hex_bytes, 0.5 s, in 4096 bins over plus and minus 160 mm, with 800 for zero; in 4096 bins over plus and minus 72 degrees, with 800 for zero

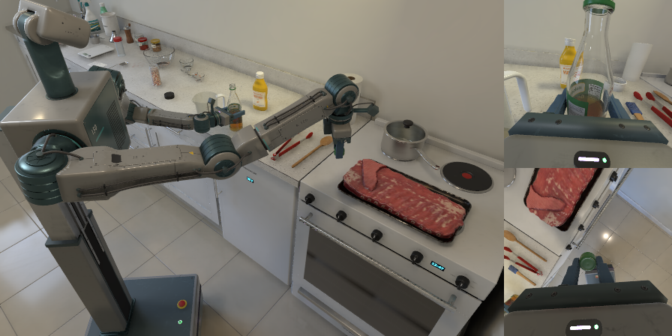R 245 628 839, 11 99 9, -4 9 -99, 30. L -92 829 1444, 73 9 68, 68 -3 -73, 65. Camera 1854, -2 64 77, 100 3 0

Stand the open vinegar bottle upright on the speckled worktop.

800800800800800800FE773E7F282080280781A7F9
